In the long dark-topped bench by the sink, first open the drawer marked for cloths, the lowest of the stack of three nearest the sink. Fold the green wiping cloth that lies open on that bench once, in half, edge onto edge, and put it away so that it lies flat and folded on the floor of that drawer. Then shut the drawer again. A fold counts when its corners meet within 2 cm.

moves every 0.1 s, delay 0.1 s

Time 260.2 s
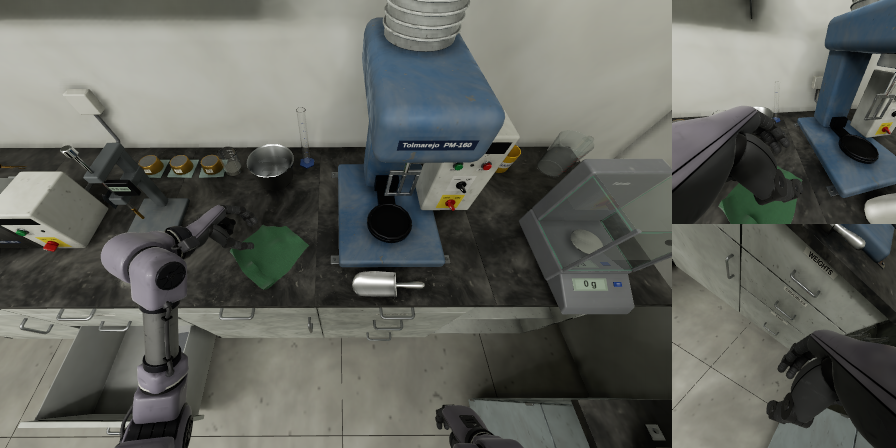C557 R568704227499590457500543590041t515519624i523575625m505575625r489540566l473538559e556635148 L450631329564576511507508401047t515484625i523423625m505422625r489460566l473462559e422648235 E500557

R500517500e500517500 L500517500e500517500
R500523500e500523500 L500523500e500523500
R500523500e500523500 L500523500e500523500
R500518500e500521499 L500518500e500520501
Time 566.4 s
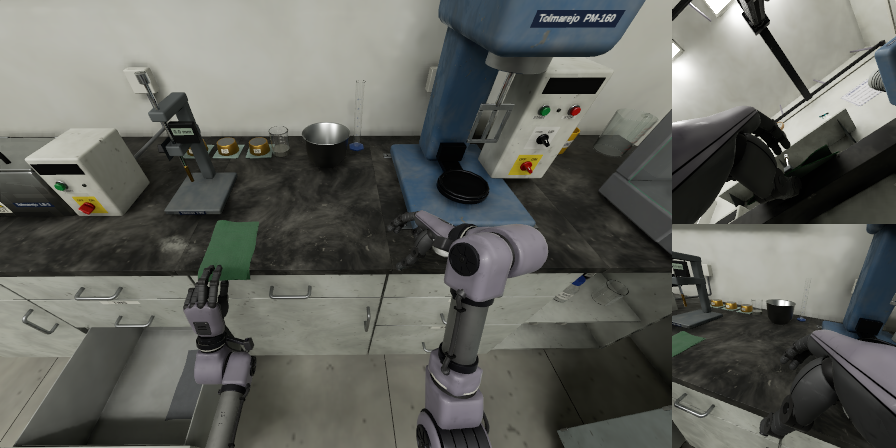C545 R535610342448584512499485599078t515500625i525593626m505593625r489540566l473538559e547635261 L431634340500472596500596528039t515480624i523426625m505426625r489460566l473462559e443657224 E500546

L500503501t500495500i500504500m500505500
L500503501t500496500i500504500m500505500
L500503501t500496500i500504500m500505500
L500503501t500496500i500504500m500505500
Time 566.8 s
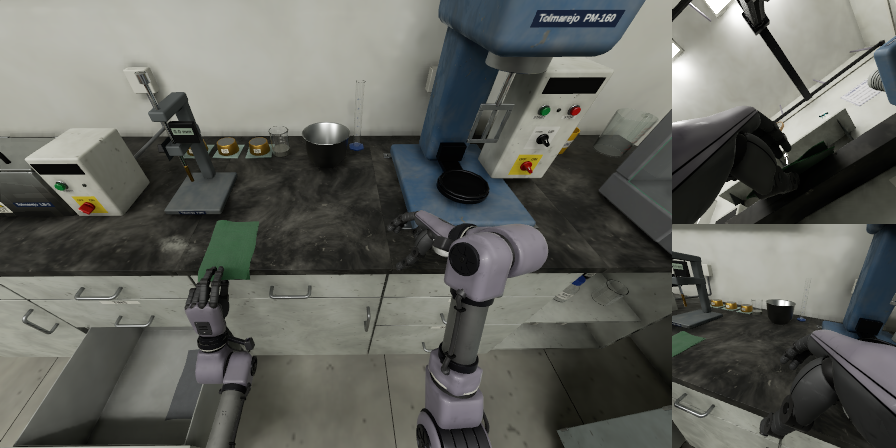C545 R535610342448584512499485599078t515500625i525593626m505593625r489540566l473538559e547635261 L431635340500472596500596528027t515475625i522431625m505433625r489460566l473462559e443657225 E500546

L500503501t500495500i500504500m500505500
L500503500t500495500i500504500m500505500
L500503500t500495500i500504500m500505500
L500504501t500495500i500504500m500505500
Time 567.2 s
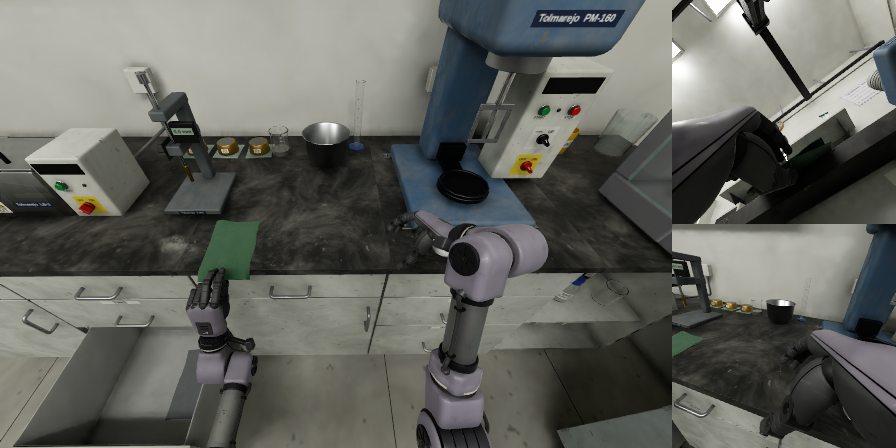C545 R535610342448584512499485599078t515500625i525593626m505593625r489540566l473538559e547635261 L431636340500472596500596528016t515469625i522436625m505439625r489460566l473462559e443656226 E500546

L500503501t500495500i500504500m500505500
L500503501t500495500i500505500m500505500
L500502501t500495500i500505500m500505500
Lt500495500i500505500m500505500
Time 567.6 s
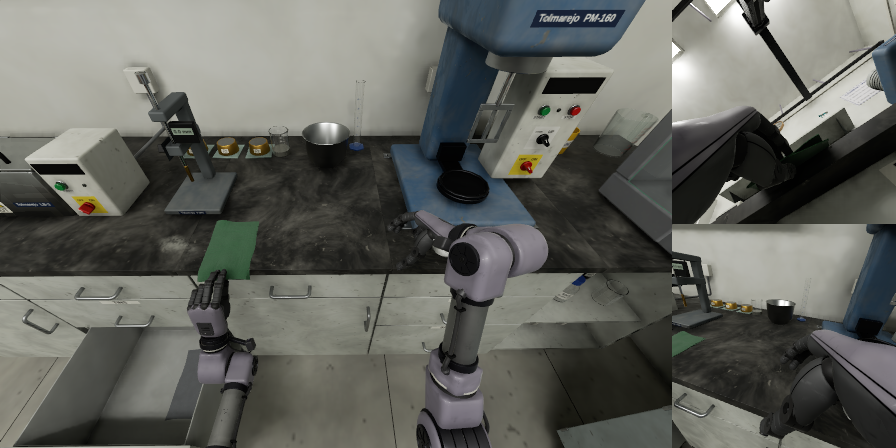C545 R535610342448584512499485599078t515500625i525593626m505593625r489540566l473538559e547635261 L431638341500472596500596528004t515463625i521442625m505445625r489460566l473462559e443656226 E500546

L500500500t500495500i500505500m500505500
Lt500493499i500505500m500506499
L500500500t500492499i499506500m500507499
L500495501498500500500t500496499i499507499m500503498
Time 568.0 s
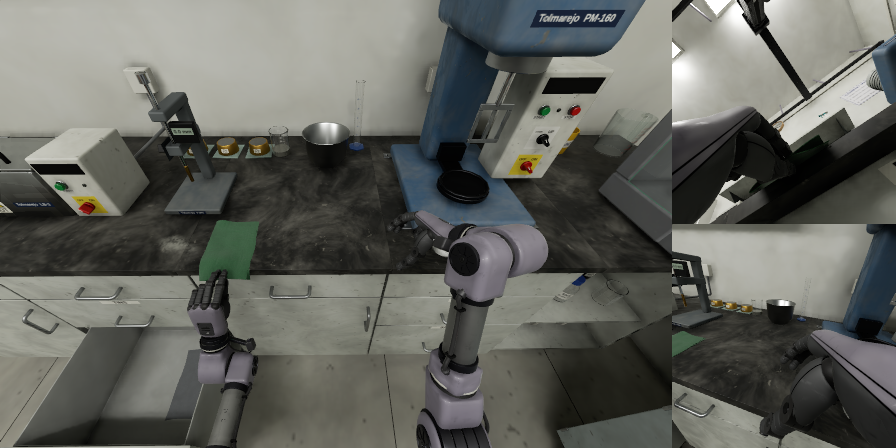C545 R535610342448584512499485599078t515500625i525593626m505593625r489540566l473538559e547635261 L431638341500472596500596528000t515462626i521446626m505447627r489460566l473462559e443656227 E500546

L500489501496500501500t501487496i499507498m500508496
L499483502494500501500t504469487i499515494m500517491r500500497l500500498
L499479502493500502500t507455475i498522489m500523486
L500473505491500502500t508451471i498524488m500523485r500500497l500500497
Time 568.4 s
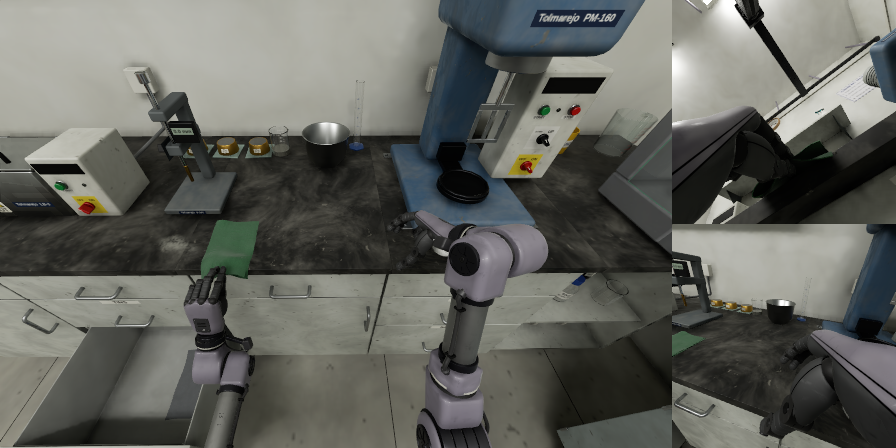C545 R535610342448584512499485599078t515500625i525593626m505593625r489540566l473538559e547635261 L431633341501478598499598522000t514462626i521450625m505451626r489460565l473462558e442657224 E500546

L500469507488499501500t508451471r500500497
L500466509486499501500r500500497l500500498
L501466510485499501500r500500497l500500498
L500468509485500501500r500500497l500500498
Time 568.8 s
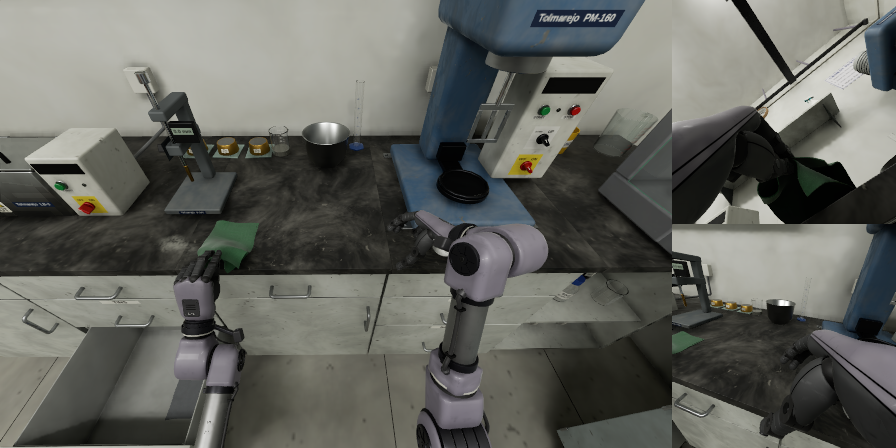C545 R535610342448584512499485599078t515500625i525593626m505593625r489540566l473538559e546635261 L431621345500496600497600504000t513460625i521450626m505451626r489460561l473462556e441658220 E500546

L500469508485499501500l500499498
L499471506484499501500r500499498l500499498
L501473505484499500500r500499498l500499498
L501475504484499500500l500499498
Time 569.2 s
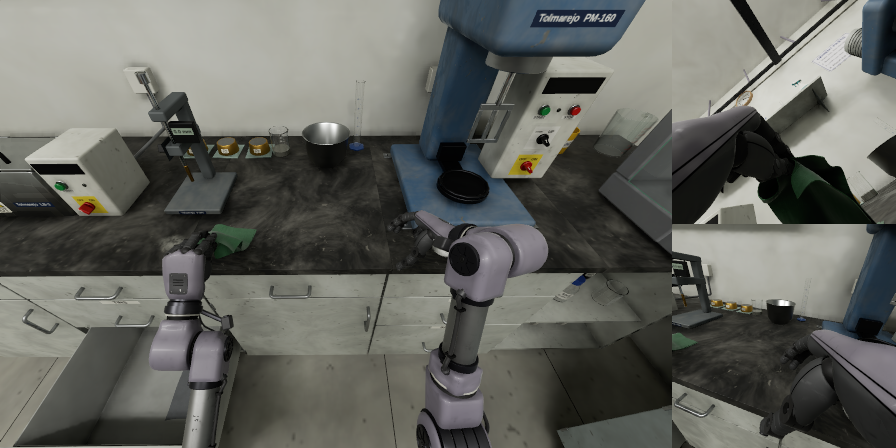C545 R535610342448584512499485599078t515500625i525593626m505593625r489540566l473538559e547635261 L431610347499515599496599485000t513460625i521450626m505451626r489460558l473462553e441657223 E500546

L500478502484499500500r500499499
L499479500484499500500m500523484l500499499
L499481499483499500500r500498499
L499483497483499499500
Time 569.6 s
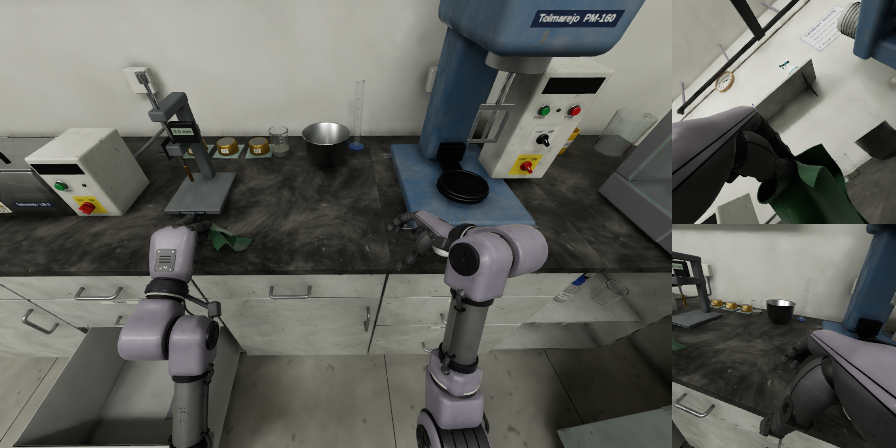C545 R535610342448584512499485599078t515500625i525593626m505593625r489540566l473538559e547635261 L431600348498540592496592460000t513460625i521450626m505451626r488458556l472460551e441654232 E500546

L500483496484499499500
L500484495484499499500
L500485494483499499500
L500486492483499499500
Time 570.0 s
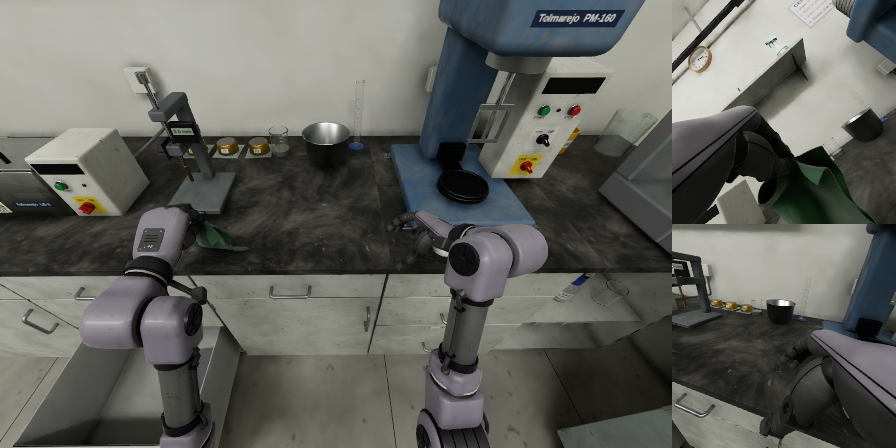C545 R535610342448584512499485599078t515500625i525593626m505593625r489540566l473538559e546635261 L430594346497560580498580440000t513459625i521450626m505451626r488457556l472460551e442649243 E500546

L500486491483499499500
L501486491483500499500
L501486491483500499500
L501485490483500500500
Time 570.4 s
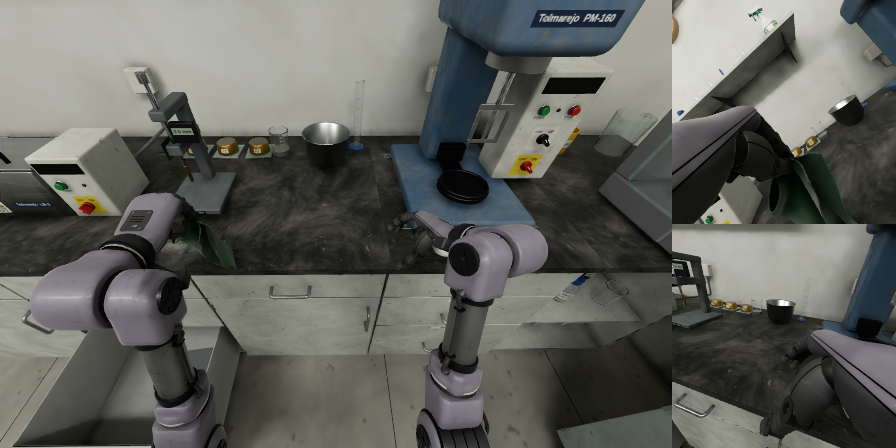C545 R535610342448584512499485599078t515500625i525593626m505593625r489540566l473538559e546635261 L431589341498577563500563423000t513459625i521450626m505451627r488457556l472460551e442640257 E500546

L501486490484500500500
L501489492487500499500
L500493495490499499500
L500497497
